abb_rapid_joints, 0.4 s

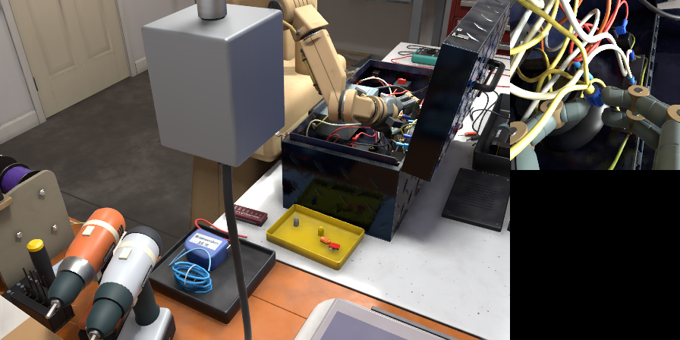R joints -69 67 76 52 81 -152, 8 431 137, -83 36 -44, -32 35 88, 9, tips 0 -12 109, 10 11 109, -10 11 109. Torso joints 445. Camera 991 668 647, -70 -46 -54, -52 85 -5
MoveAbsJ [-68.5,66.9,76.0,51.9,81.3,-151.9], vmax, fine, tool0;
g_MoveTo 8.9;
Set_thumb [0.0,-12.4,108.6];
Set_index [9.7,10.9,109.1];
Set_middle [-9.7,10.9,108.8];
Set_torso [444.8];

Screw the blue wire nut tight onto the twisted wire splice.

MoveAbsJ [-68.5,66.9,76.1,52.0,81.3,-152.0], vmax, fine, tool0;
g_MoveTo 0.0;
Set_thumb [0.0,-8.8,107.6];
Set_index [9.7,4.4,109.1];
Set_middle [-9.7,3.3,108.9];
